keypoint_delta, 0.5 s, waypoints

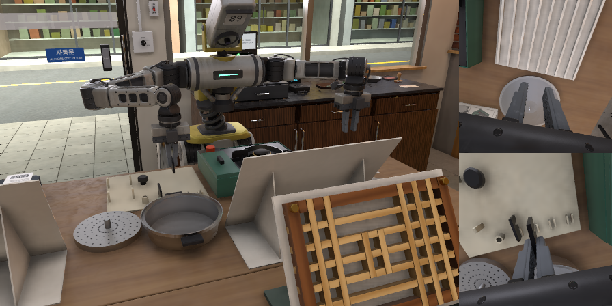R -181 445 1076, 0 100 -1, 96 0 26, 6. L 410 390 1236, 0 100 1, 95 0 30, 24. Base. Camera 564, 0 36 93, 100 1 0

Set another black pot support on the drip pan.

R558462553504500514495500488 L500500500
